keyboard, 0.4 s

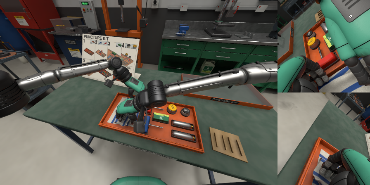R -53 383 213, -1 100 0, -94 0 33, 25, tips 15 26 124, 21 66 125, 4 67 125, -12 67 122, -28 69 109. L -8 382 336, 0 100 0, -97 0 23, 24, tips 15 -27 125, 21 -66 125, 4 -67 125, -13 -67 122, -27 -69 110. Base. Head 0 34. Camera 1265, 0 69 72, 100 0 0

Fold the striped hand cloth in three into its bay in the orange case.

R> f2 x2 thumb 0 2 0 index 0 -1 0 middle 0 -2 0 ring 0 -3 0 little 0 -2 0 L> d1 f3 x3 thumb 0 -3 0 index 0 2 0 middle 0 3 0 ring 0 3 0 little 0 3 0
